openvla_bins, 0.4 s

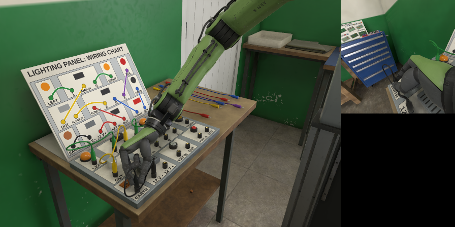R -85 165 665, 12 94 -33, -98 6 -17, 0, tips 17 38 124, 16 59 127, 7 45 62, -10 43 55. Camera 1332, 1 -88 -47

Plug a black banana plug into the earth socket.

127 126 126 127 127 127 0 128 128 128 128 128 128 128 128 128 128 128 128
